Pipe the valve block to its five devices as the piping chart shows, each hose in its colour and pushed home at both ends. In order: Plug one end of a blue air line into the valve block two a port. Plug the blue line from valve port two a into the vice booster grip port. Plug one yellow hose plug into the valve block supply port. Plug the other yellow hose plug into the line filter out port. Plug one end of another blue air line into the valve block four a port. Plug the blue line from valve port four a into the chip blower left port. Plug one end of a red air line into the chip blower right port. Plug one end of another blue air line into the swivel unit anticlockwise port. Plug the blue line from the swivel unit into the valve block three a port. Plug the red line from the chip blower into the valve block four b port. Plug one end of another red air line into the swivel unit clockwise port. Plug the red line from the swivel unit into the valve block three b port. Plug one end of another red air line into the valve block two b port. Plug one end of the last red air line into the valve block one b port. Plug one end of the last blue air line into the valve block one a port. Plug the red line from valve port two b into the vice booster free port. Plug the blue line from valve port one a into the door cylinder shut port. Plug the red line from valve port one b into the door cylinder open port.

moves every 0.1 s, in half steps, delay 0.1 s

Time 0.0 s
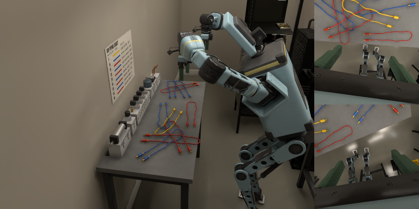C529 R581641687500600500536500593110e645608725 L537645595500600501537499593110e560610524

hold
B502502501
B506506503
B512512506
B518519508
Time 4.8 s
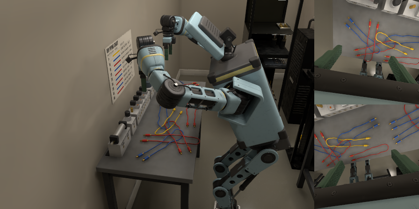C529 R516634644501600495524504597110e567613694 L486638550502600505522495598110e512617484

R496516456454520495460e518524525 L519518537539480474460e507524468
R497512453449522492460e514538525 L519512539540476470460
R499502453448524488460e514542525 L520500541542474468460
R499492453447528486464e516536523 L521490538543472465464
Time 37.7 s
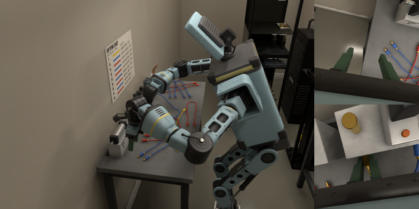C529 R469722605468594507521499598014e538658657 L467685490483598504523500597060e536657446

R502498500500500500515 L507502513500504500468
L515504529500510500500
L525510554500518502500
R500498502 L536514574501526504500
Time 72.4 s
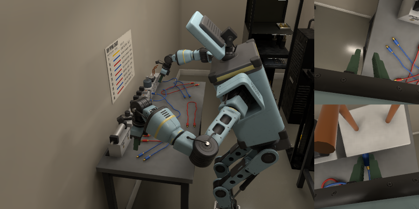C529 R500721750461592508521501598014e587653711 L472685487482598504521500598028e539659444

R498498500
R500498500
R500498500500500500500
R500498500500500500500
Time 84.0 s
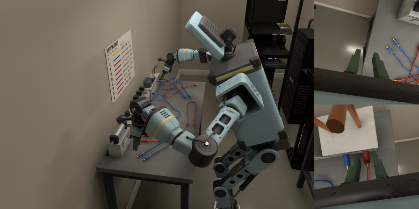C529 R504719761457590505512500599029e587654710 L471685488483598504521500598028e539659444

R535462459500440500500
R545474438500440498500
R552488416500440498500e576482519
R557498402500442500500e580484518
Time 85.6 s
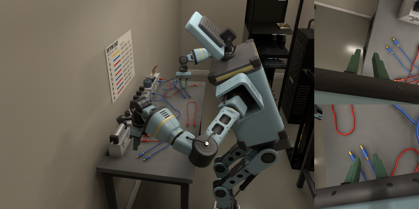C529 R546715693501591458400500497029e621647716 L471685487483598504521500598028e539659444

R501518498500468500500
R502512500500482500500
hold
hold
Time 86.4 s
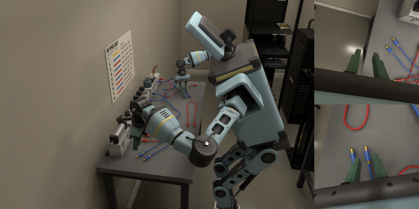C529 R547721691512591460404501473029e615650716 L471685488483598504521500598028e539659444

R501542494502506501500
R503538497
R500524500502500500472
R500512500
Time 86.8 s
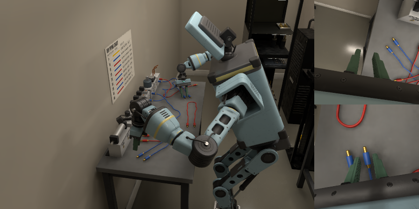C529 R548729690511592461403501476029e614651716 L471685488483598504521500598028e539659444

hold
hold
R502500500500502500500
R502494500500504500500
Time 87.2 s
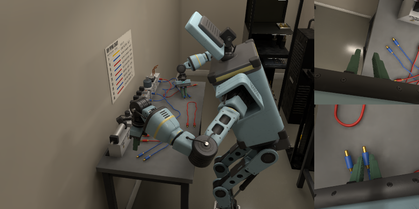C529 R547729690510592462403501476014e614651716 L471685487483598504521500598028e539659444

R502482500500510500500
R500462500500518500500
R498446500498526500500
R498434500498534500500
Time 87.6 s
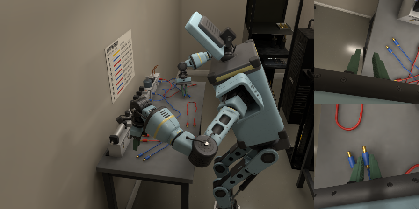C529 R547724690506592461401501486014e617650716 L471685488483598504521500598028e539659444

R495430505500540500500
R483436516498546500500
R470450530498552500500
R452466548498560500500
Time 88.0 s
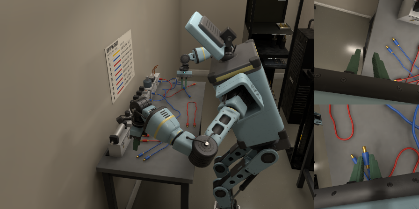C529 R545710692493592460401500517014e624646716 L471685487482598504521500598028e539659444

R437480564498566500500
R429490572500568500500
R427492575500570502500
R426492577500572502500
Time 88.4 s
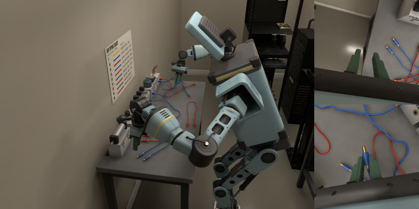C529 R531706706476591467421501561014e622646716 L471685488483598504521500598028e539659444

R426494577500572502500
R429498574500570502500e455502500
R434502567500566502500e454498498
R443512555502560501500
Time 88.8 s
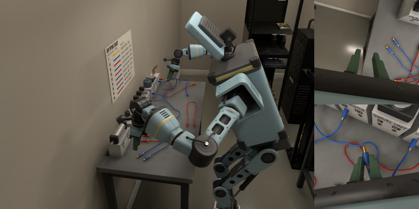C529 R516705722462591484463501593014e614647716 L471685488483598504521500598028e539659444

R456528539502554500500
R469544524502548500500
R478552511500542502500
R484552504500534502500
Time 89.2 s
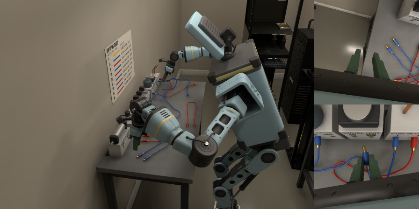C529 R507712729459591500501500600014e606648716 L471685488483598504521500598028e539659444

R486546501500528502500
R490534502500522500500
R494520501500514500500
R498510500
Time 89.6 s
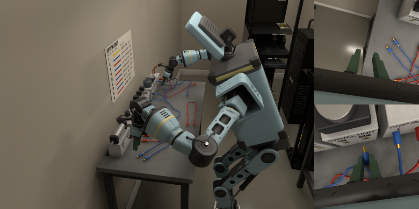C529 R505720730459591508520501598014e602651715 L471685488483598504521500598028e539659444

hold
hold
hold
R495498505
R490500511500500498500
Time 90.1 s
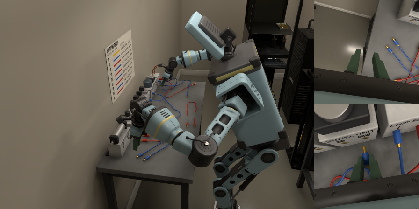C529 R504721730459591509521500598014e601652715 L471685488483598504521500598028e539659444

R488500511
R490500509
R491500506502500500500
R491500504
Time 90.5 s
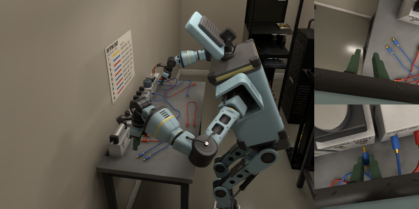C529 R502721732460591508521500598014e598652714 L471685488483598504521500598028e539659444

R486500503
R482500504
R479500505500500502500e478496495
R473498506501500506500
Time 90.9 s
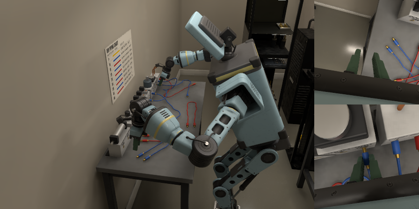C529 R500722733460591509521500598014e595653713 L471685487482598504521500598028e539659444

R469498507
R467498508502500508500
R469498507
hold
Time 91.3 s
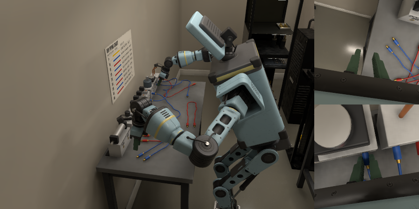C529 R497722733460591509521500598014e592653712 L472685487482598504521500598028e539659444

hold
hold
R484498504501502504500
R494498501500502502500
R498498500500500502500
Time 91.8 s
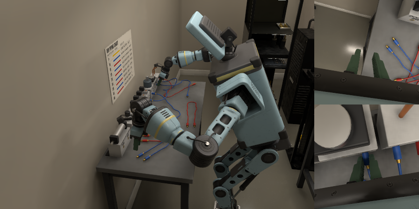C529 R497722733460591509521500598014e592653712 L472685487482598504521500598028e539659444

R502498500500500500500
hold
hold
R500498500500500500515
R502498500
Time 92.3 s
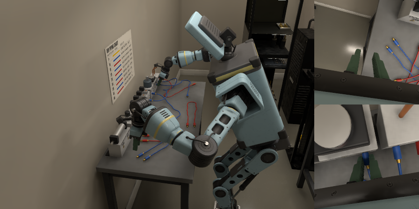C529 R497722733460591509521500598014e593653713 L471685487483598504521500598028e539659444

hold
R502498500500498502500
R504492499500492502500
R508482498500482500500
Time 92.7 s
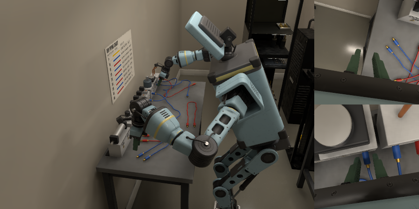C529 R498721733459591508520500598029e593653713 L471685488483598504521500598028e539659444

R519466493500468500500
R532456486500454500500
R553460471500444500500
R572472456500438500500
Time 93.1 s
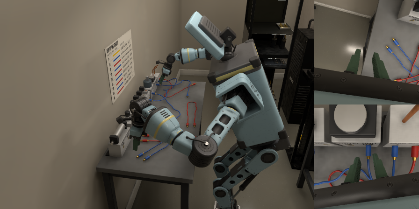C529 R503713731458591497493500600029e599651714 L471685488483598504521500598028e539659444

R589488442500438500500
R599498431498440500500
R606506428498442499500
R606506428500442498500
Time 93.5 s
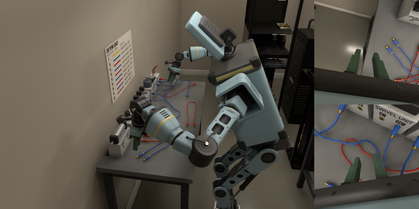C529 R522711718463591479450499587029e615648716 L471685488483598504521500598028e539659444

R604508428500442498500
R603510431498440499500
R592514437498438499500
R574520450498438499500
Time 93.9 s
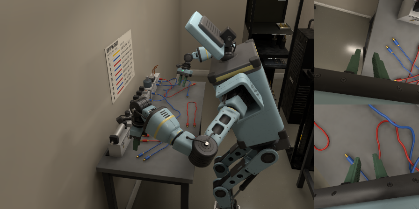C529 R544713703476591466418500557029e631644715 L471685487483598504521500598028e539659444

R550528468498440499500
R529530483500446498500
R512526491500462498500
R503518497500476500500
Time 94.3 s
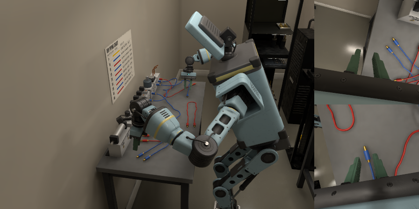C529 R554718697492591458402500519029e632644715 L471685488483598504521500598028e539659444

R500508500500488500500
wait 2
R500500500500500500500
R500502500
R499510496500502500500
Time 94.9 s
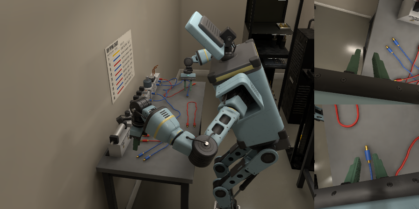C529 R554720697495590458401500512029e630645715 L471685488483598504521500598028e539659444

R498522492
R498536490500502500500
R498544492500504500500
R499536496
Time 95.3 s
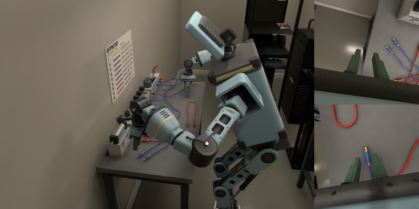C529 R554724696495590458401501513029e628646716 L471685488483598504521500598028e539659444

R500524500500500500472
R500512500
hold
hold
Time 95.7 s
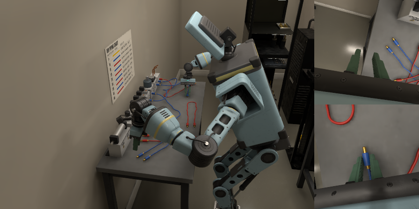C529 R553729695494590457401500514014e627647716 L471685488483598504521500598028e539659444

R500502500500502500500
R500496500500506500500
R502484500500512500500
R500464500500520500500
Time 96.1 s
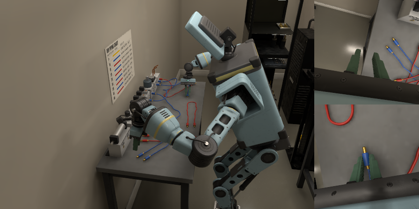C529 R553729695493590458401501517014e627647716 L471685488483598504521500598028e539659444

R498448499500530500500
R489444490500538500500
R477446481500540500500
R459458466500540500500
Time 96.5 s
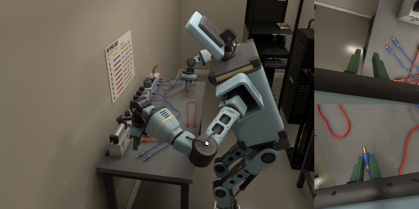C529 R552718694484591461408500540014e633643715 L471685488482598504521500598028e539659444

R442474454500540500500
R429486443500538500500
R423492436498536500500
R421494434499536502500
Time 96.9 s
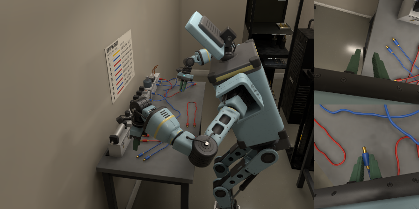C529 R539713683474591467423501564014e629645716 L471685488483598504521500598028e539659444

R421496434500538502500
R421494434500538500500e413526498
R419494435500536500500
R419494435500536500500
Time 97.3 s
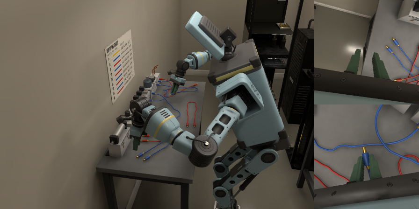C529 R522712669465591476443500582014e612651716 L471685488483598504521500598028e539659444

R421496434500538500500
R421496436500538500500
R421496436500536500500
R425500442500536500500e403516455
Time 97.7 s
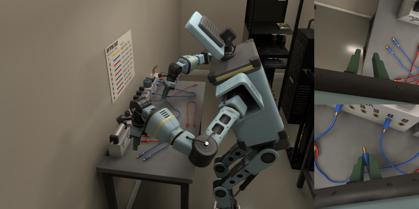C529 R504711655461591486467500595014e590657711 L471685488483598504521500598028e539659444

R430506447500540502500e410514451
R441516460500542502500
R455528476500542500500
R469536491498540500500
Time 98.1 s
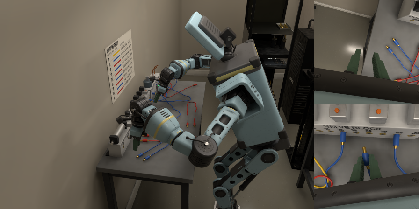C529 R490713645458591499496500600014e571661701 L471685487483598504521500598028e539659444

R480538501500536500500
R487530505500526500500
R492520502500516500500
hold
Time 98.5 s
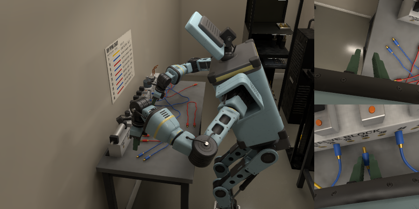C529 R486721645459591508520500598014e565666694 L471685488483598504521500598028e539659444

hold
R500500500
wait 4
R495500505
R490500511500502500500
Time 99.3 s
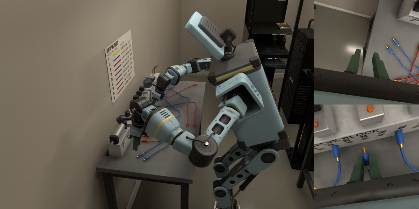C529 R486721645459591509521500598014e564667694 L471685488483598504521500598028e539659444

R488500511
R489500507
R491498504
R490498502
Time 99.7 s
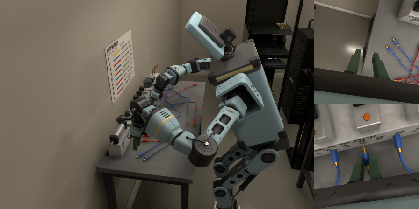C529 R484721647459591509522500598014e564667693 L471685488483598504521500598028e539659444

R486500503
R482500504500500502500
R479498505501500504500
R473498506
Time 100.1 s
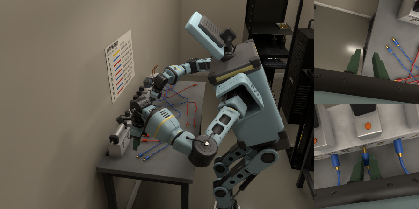C529 R481721648459591509522500598014e563667692 L471685488483598504521500598028e539659444

R467498508499500506500e490494492
R467498508
R471498507501500506500
hold
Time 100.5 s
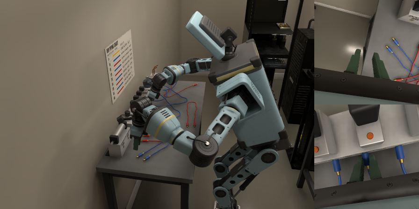C529 R478721649459591509522500598014e561666691 L472685488482598504521500598028e539659444

hold
R484498504501500506500
R494498501501500504500
R498498500499500502500
